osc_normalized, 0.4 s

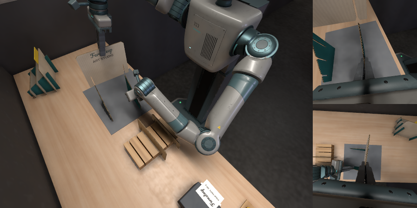R 566 -218 338, 21 -2 -98, -11 -99 -1, 3. L 495 -116 70, -6 -57 -82, -99 11 0, 3. Base. Camera 743 389 773, -36 -44 -82, -78 62 1

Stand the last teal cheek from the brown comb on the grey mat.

[0.000, 0.000, 0.000, 0.000, 0.000, 0.000, 1.00, -0.011, -0.064, -0.010, 0.007, 0.005, 0.000, 1.00, 0.000, 0.000, 0.000]
